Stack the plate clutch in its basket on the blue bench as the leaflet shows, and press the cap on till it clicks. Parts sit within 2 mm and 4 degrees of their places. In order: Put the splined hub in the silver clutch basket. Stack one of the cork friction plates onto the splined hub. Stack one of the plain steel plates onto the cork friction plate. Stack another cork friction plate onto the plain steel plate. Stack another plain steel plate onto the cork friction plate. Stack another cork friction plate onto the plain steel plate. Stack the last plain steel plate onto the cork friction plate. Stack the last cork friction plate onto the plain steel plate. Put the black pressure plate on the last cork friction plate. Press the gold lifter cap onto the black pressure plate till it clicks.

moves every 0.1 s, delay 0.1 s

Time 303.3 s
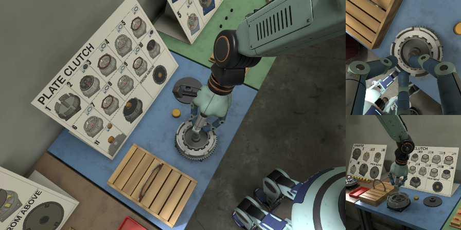C565 R507650309475592470541538583020t500482647i515509647m484509646e566525292

R484492486505483500500
R485491486504483500500
R485491485504482501500
R485492485505483501500
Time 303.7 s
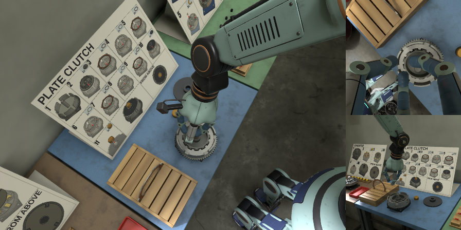C565 R501646303482594471517532593020t500482647i516509647m484509646e563525289

R484492486505483501500
R484493486505483500500
R485496486505483500500
R485498486505483501500
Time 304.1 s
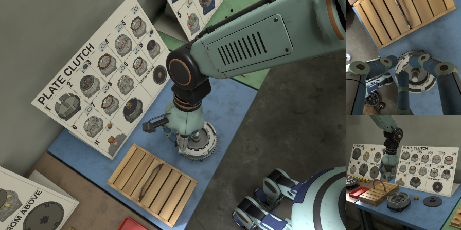C565 R494644297489596476492524597020t500482647i516509647m484509646e560526285

R486500486505483501500
R485500485505483500500
R484500484505483500500
R484500484505483501500
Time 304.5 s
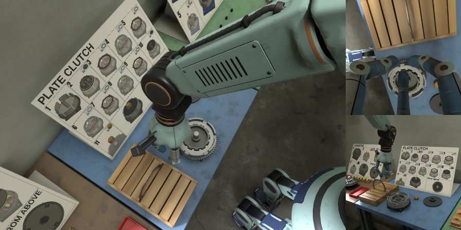C565 R487644291495598481467516593020t500482647i516509647m484509646e555528282

R484500484505483501500
R485500484505483501500
R485501485505483500500
R484501485505483500500
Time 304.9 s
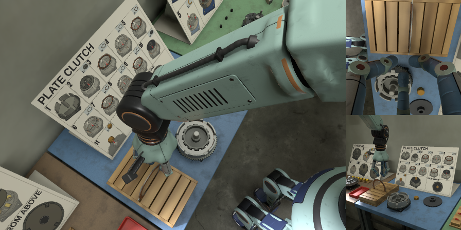C565 R480644285498599488444509582020t500482647i516509647m484509646e550530278

R485502485504483501500
R486503486505483501500
R488505489505483501500
R492507491504485500500
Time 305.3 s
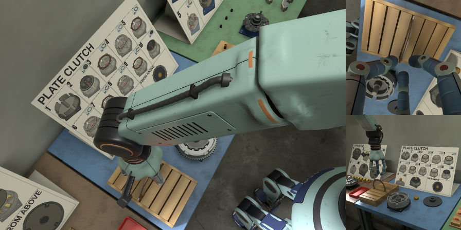C565 R474645279500600495424503565020t500482647i516509647m484509646e545533275

R495508495503488500500
R498508497503491501500
R499506499502494501500
R500503500501497500500
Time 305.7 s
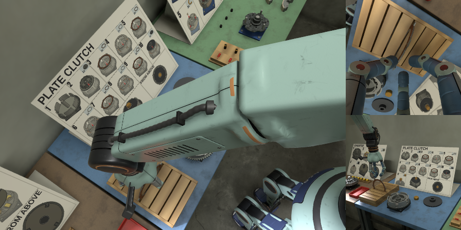C565 R472648278500600500416500554020t500482647i516509647m484509646e542534273

R500501500
hold
hold
R500502499
R501505499
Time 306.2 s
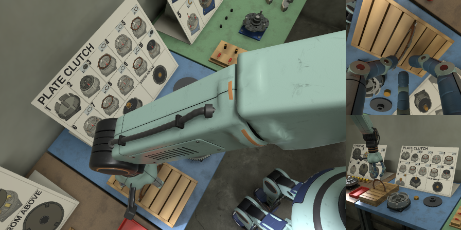C565 R472649278500600500415500553020t500482647i516509647m484509646e542535273

R501508499
R501510500
R501511500
R500510500
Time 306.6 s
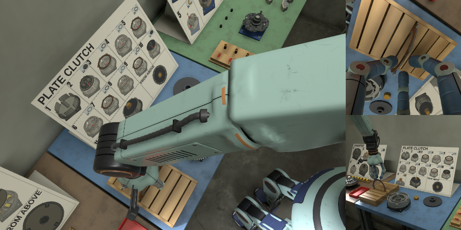C565 R473653278501600500415501553020t500482647i516509647m484509646e540536273

R500507500
R500505500
hold
hold
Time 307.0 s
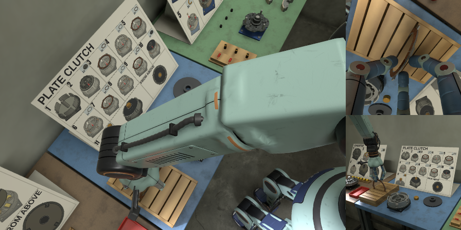C565 R473655278500600500415501553020t500482647i516509647m484509646e539537274

hold
Rt500505500i495497500m504498500
hold
Rt500505500i495497500m504498500
Rt500505500i495497499m504497500
Rt500505500i495497500m504497500
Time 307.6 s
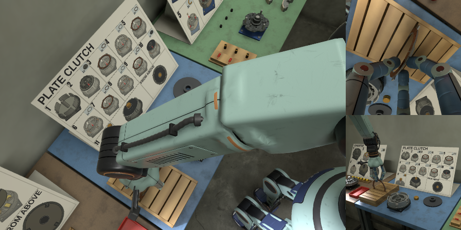C565 R473655278500600500415500553011t500487647i511507647m487508646e539537274

Rt500505500i495497500m504497500
Rt500500499i500500499m505497500
Ri501500499m505497500
Rm505496499
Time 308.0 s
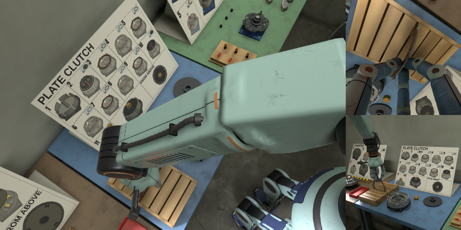C565 R473655278500600500415500553005t500489647i508506647m492505647e539537273

Rt500508497i493495497m505496496
Rt500512495i486492493m511493492
Rt500516493i482489489m515491488
Rt500514493
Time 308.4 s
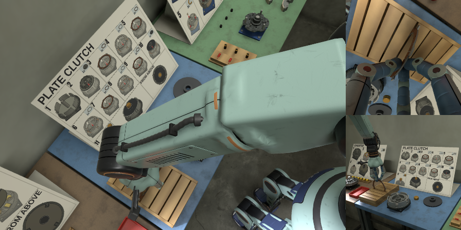C565 R473655278500600500415500553001t500490646i506505646m494504647e539537274

hold
hold
R500494500
R500487501
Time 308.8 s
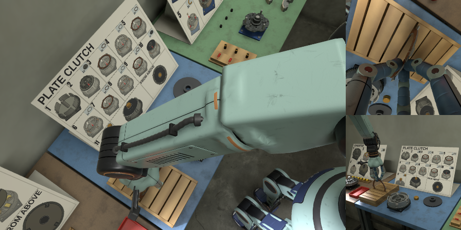C565 R473654278500600500415501553000t500491647i505504646m494504646e540537273

R500478500
R500472500
R502470503499501500500
R503471507497503500500
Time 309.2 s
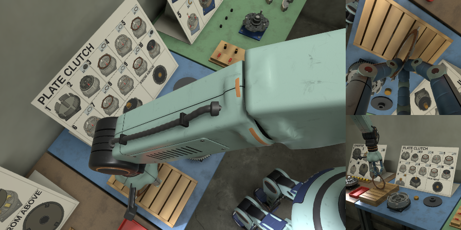C565 R473643278500600499416500553000t500491647i505504646m494504646e545532273

R507477514494506500500
R511484521492509500500
R514489526489512499500
R515492529488513499500
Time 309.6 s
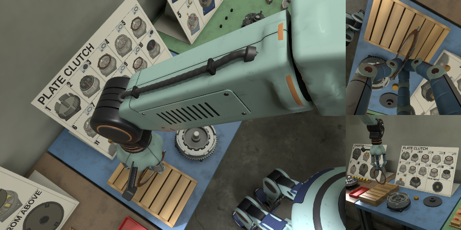C565 R478635286499599487423507564000t500491647i505504646m494504646e551529278

R516494529488513500500
R516495528488513500500
R515496525488513500500
R515498522488513500500
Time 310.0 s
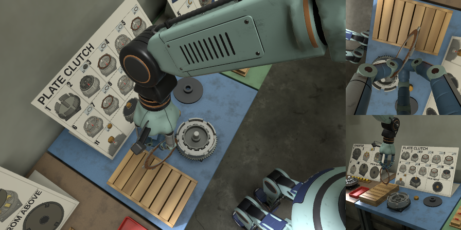C565 R485633297494595470437519575000t500491647i505504646m494504646e556528286

R515502516488513500500
R515505513488513500500
R515507510487513499500
R514507509487514499500
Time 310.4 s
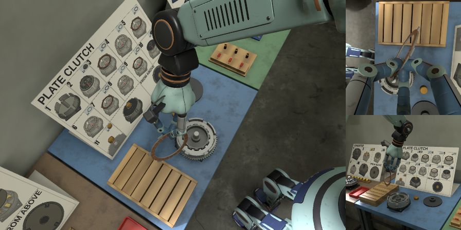C565 R492634302486588455453534581000t500491647i505504646m494504646e559529292

R513507509488513500500
R513508508488513500500
R513508508488513500500
R514507508488513500500
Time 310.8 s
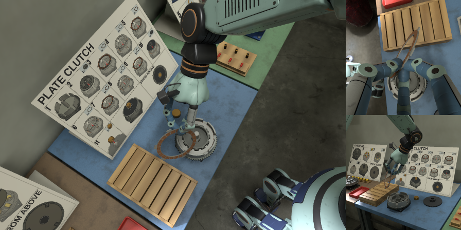C565 R497637306475578443469549582000t500491647i505504646m494504646e561530298

R514507508488513500500
R514507509488513500500
R514508509487513500500
R514508509488513500500
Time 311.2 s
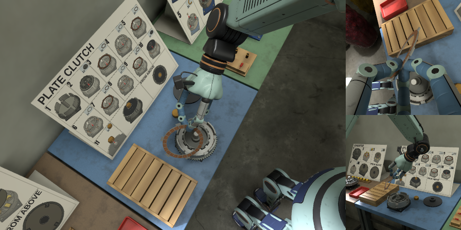C565 R503640309462567436484564576000t500491647i505504646m494504646e564533305

R514508508488513500500
R514507508488513500500
R514508508488513500500
R514508508488513500500
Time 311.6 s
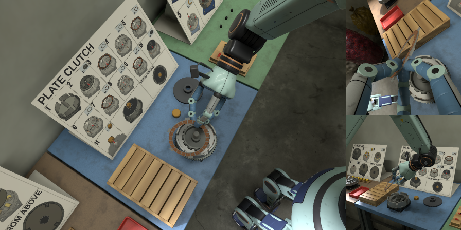C565 R509643312448554434498576564000t500491647i505504646m494504646e566537312

R514507508487513500500
R514507508488513500500
R514508508488513500500
R513508507488513500500
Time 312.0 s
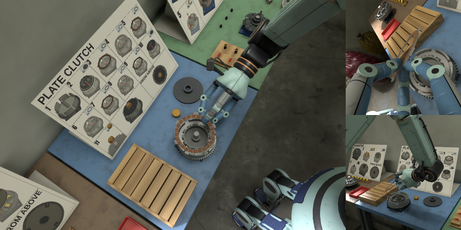C565 R515646316435542437509587548000t500491647i505504646m494504646e570542320

R511511505488514500500
R508514503488513500500
R504517501487513500500
R502518500488513500500
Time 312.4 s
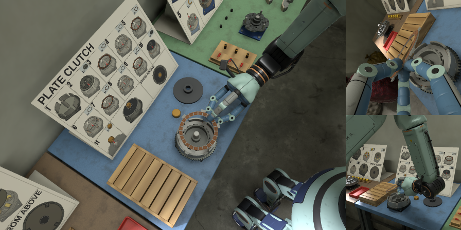C565 R518652317422530444516595528000t500491647i505504646m494504646e572550328

R501517500490511500500
R501515500491509500500
R501511500494507500500
R500507500496506500500
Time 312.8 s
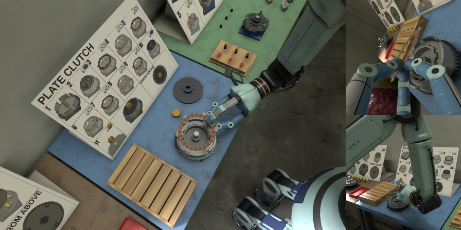C565 R518658318415522453518597513000t500491647i505504646m494504646e572558334

R500504499
hold
hold
R500502499
R500504499
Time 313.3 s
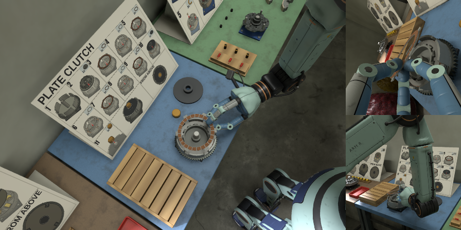C565 R518659317413522455519598511000t500491647i505504646m494504646e572559334

R501506499500501501500
R501507499
R501508499500501500500
R501509499
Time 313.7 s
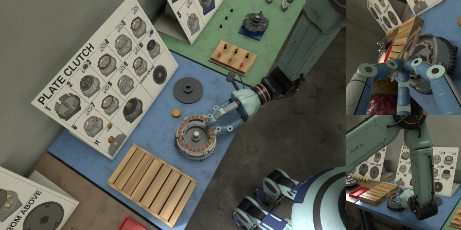C565 R518661317413521456518598511000t500491647i505504646m494504646e572562336

R500509499
R499508500
R499506500
R500504500
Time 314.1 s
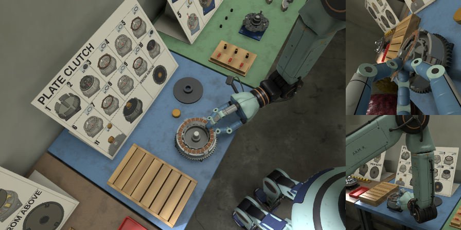C565 R518665317413521456518598510000t500491647i505504646m494504646e571566338

hold
hold
hold
Rt500507496i492495495m507495495
Rt500501500i499500500m501500500
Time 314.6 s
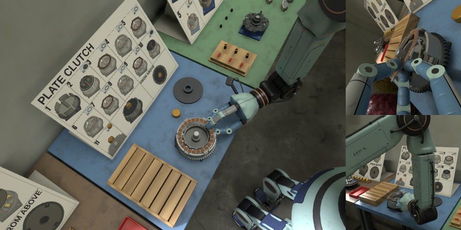C565 R518666317413521456518598510000t500490647i505505646m494504646e571566338

Rt500498500i502501500m498501500
Rt500497500i503501500m497501500
hold
hold
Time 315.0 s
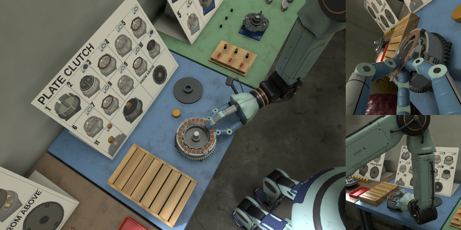C565 R518666317413521456518598511005t500487647i508506646m492505646e571566338

Rt500499500m499502500
Rm499502500
hold
Rt500501500
Rm499502501
hold
Rm499503501
hold
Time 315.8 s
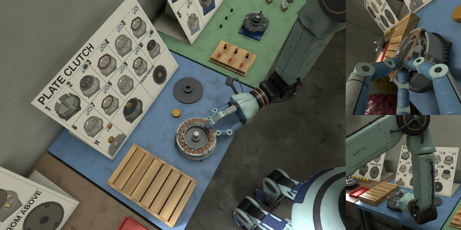C565 R518666317413521456518598511006t500487647i508506646m491505646e571566338

R501500501
R503500502
R505500503
R506500503
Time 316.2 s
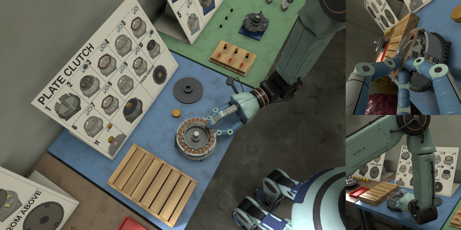C565 R519666317413521456518598511007t500487647i508506646m491507646e572566338

R506500503m500499500
R507500504
R507499504i501501500
R506499503
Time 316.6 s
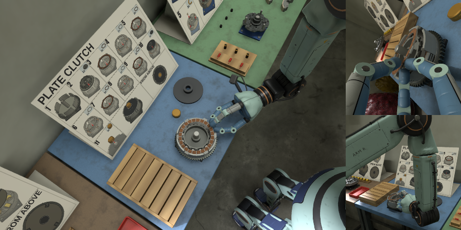C565 R522666319413521456518598511007t500487647i508506646m490507646e575566339

R505500503i502500500m499500500
R504501503
hold
R501500501
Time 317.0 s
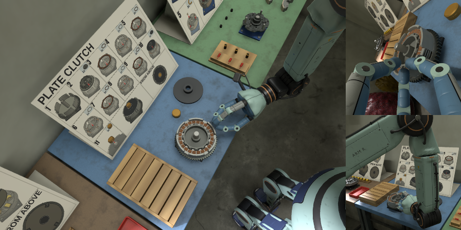C565 R524666320413521456518598511008t500487647i510506646m490507646e576566340

hold
hold
hold
R499497503502501498500
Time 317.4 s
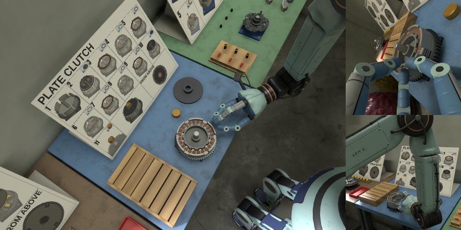C565 R525666320413521456518598511009t500487647i510506646m490507646e577566340

R499494506503501495500
R497491508504500492500
R495490511505499490500t500494499i506503500m494502500
R494491513506499489500t500482499i516509500m484508500
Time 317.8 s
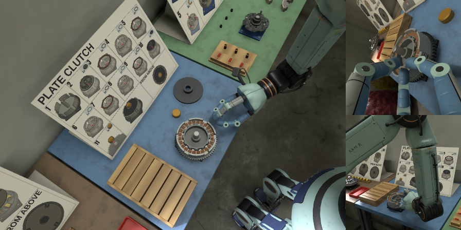C565 R523663324416533458529594516011t500486647i511507646m489507646e576557334

R493493514507500487500t500480500i518510500m482510500
R492495514508500486500
R491495514508500487500
R490496514508501487500t500498500
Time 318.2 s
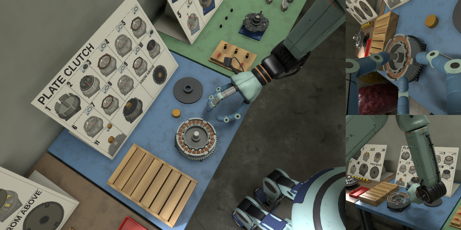C565 R521661330424553462547585525049t500467647i528516646m472516646e575546325

R490498513508500486500
R490499512508500486500
R490499512507500487500
R490499513507500487500
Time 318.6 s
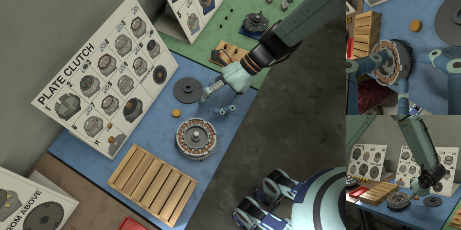C565 R517661336437571468563570533051t500466647i529517646m471517646e571539318

R490499513508500486500
R490499512508500486500
R490499512508500487500
R491500512508500487500
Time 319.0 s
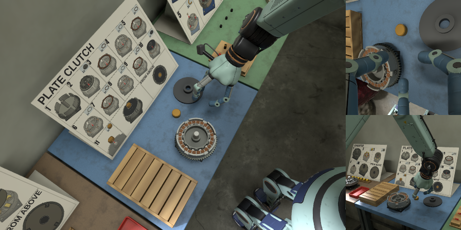C565 R513661342454586477576552540051t500466647i529517646m471517646e567537312

R491500512508500486500
R490500512507501486500
R489500512507501487500
R489501512508500487500
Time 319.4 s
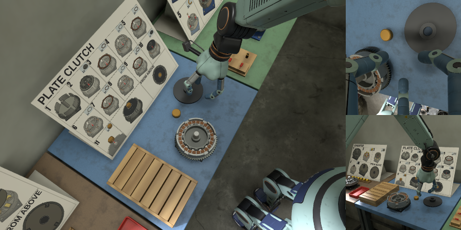C565 R510661348472595486584531544051t500466647i529517646m471517646e562537310

R490502512508500487500
R490504512507500489500
R490507512506500490500
R491509512506500490500
